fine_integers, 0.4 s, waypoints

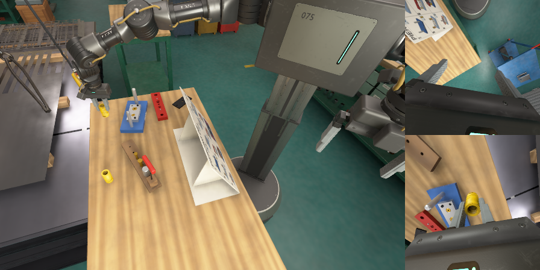R 440 -741 988, 0 0 -100, 53 -85 0, 30. L 511 132 1325, -1 0 -100, 0 100 0, 110. Base. Camera 860 -42 1635, -60 -27 -76, -47 88 6
44014,-74090,98830,30191,8677,-19,2973,51111,13173,132527,45,-31355,10,11000,0,0,0

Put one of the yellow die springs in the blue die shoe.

41879,-69998,102712,30179,8663,-7,2389,51039,13180,132615,49,-31365,11,11000,-1,0,-1
